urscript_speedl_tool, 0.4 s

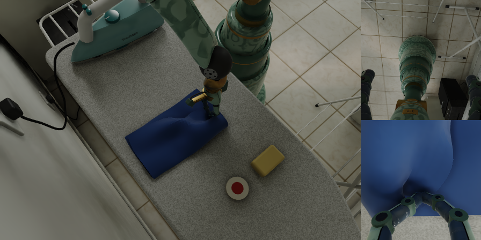R 78 639 261, 2 97 -22, -55 20 81, 0, tips 0 -3 96, 0 4 97. L 468 389 416, 0 100 0, -77 0 -63, 83, tips 0 50 96, 0 -49 97. Camera 1533, 1 94 35, 100 -1 0

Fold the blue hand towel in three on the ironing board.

speedl(in_tool([0.002, 0.032, -0.007, 0.00, 0.00, 0.00]), a=5) # right
rq_move(255) # right
set_thumb([0.000, 0.000, 0.000]) # right
set_index([0.000, 0.000, 0.000]) # right
speedl(in_tool([0.000, 0.000, 0.000, 0.00, 0.00, 0.00]), a=5) # left
rq_move(0) # left
set_thumb([0.000, 0.000, 0.000]) # left
set_index([0.000, 0.000, 0.000]) # left
